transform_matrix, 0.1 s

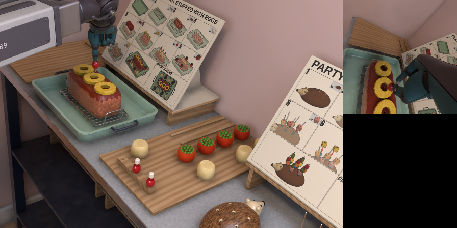R 583 282 185, 0 0 -100, 48 88 0, 0, tips 17 41 121, 17 62 122, 7 32 70, -8 29 64, -17 31 56. Base. Camera 82 -802 731, 51 69 -52, 84 -53 12
matrix: -0.879 0.477 -0.001 0.583 0.477 0.879 0.000 0.282 0.001 0.000 -1.000 0.185; gripper: 0.000; thumb: 0.017 0.041 0.121; index: 0.017 0.062 0.122; middle: 0.007 0.032 0.070; ring: -0.008 0.029 0.064; little: -0.017 0.031 0.056
base: 0.000 0.000 0.000

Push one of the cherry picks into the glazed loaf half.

matrix: -0.875 0.485 0.000 0.581 0.485 0.875 -0.001 0.321 0.000 -0.001 -1.000 0.184; thumb: 0.020 0.056 0.114; index: 0.018 0.046 0.118; middle: 0.007 0.032 0.071; ring: -0.008 0.029 0.063; little: -0.016 0.031 0.057
